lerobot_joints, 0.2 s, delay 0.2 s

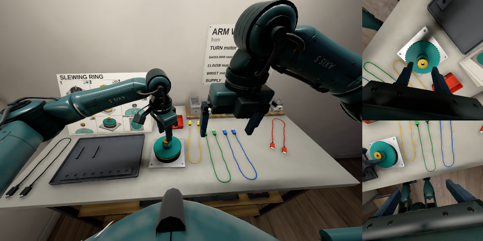R joints 95 39 -66 123 -71 110 -92, 327 -133 255, 0 0 -100, 0 -100 0, 110. L joints 83 21 -79 98 -95 99 20, 437 39 130, 0 -1 -100, 83 56 0, 46. Torso joints 408. Base. Camera 113 -5 484, 75 -4 -66, -6 -100 0
{"right_j1.pos": 94.9, "right_j2.pos": 39.2, "right_j3.pos": -65.7, "right_j4.pos": 123.4, "right_j5.pos": -70.8, "right_j6.pos": 110.3, "right_j7.pos": -91.6, "right_grip.pos": 100, "left_j1.pos": 83.2, "left_j2.pos": 21.2, "left_j3.pos": -79.0, "left_j4.pos": 97.9, "left_j5.pos": -95.2, "left_j6.pos": 98.7, "left_j7.pos": 19.7, "left_grip.pos": 42, "t1.pos": 408.4, "forward.pos": 0.0, "left.pos": 0.0, "turn_left.pos": 0.0}

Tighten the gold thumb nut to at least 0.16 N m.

{"right_j1.pos": 95.0, "right_j2.pos": 39.2, "right_j3.pos": -65.7, "right_j4.pos": 123.3, "right_j5.pos": -70.7, "right_j6.pos": 110.4, "right_j7.pos": -91.6, "right_grip.pos": 100, "left_j1.pos": 89.5, "left_j2.pos": 30.3, "left_j3.pos": -77.4, "left_j4.pos": 107.5, "left_j5.pos": -86.6, "left_j6.pos": 101.5, "left_j7.pos": 21.6, "left_grip.pos": 42, "t1.pos": 407.8, "forward.pos": -0.1, "left.pos": 0.0, "turn_left.pos": 0.0}
